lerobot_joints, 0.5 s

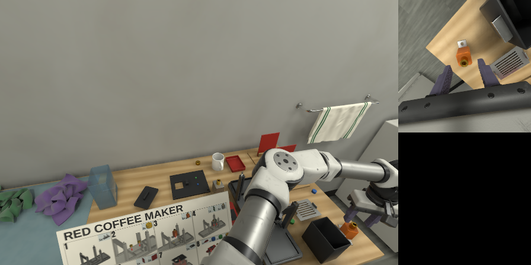R joints 41 94 102 64 81 81 -75, 445 -616 97, 0 0 -100, 48 88 0, 52. Torso joints 670. Base. Camera 256 -20 680, 80 -19 -57, -23 -97 0
{"j1.pos": 40.5, "j2.pos": 94.5, "j3.pos": 102.4, "j4.pos": 63.7, "j5.pos": 80.5, "j6.pos": 80.8, "j7.pos": -74.6, "grip.pos": 47, "t1.pos": 670.4, "forward.pos": 0.0, "left.pos": 0.0, "turn_left.pos": 0.0}

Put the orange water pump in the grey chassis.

{"j1.pos": 41.2, "j2.pos": 90.7, "j3.pos": 104.6, "j4.pos": 62.5, "j5.pos": 82.8, "j6.pos": 77.2, "j7.pos": -74.4, "grip.pos": 47, "t1.pos": 670.5, "forward.pos": 0.0, "left.pos": 0.0, "turn_left.pos": 0.0}
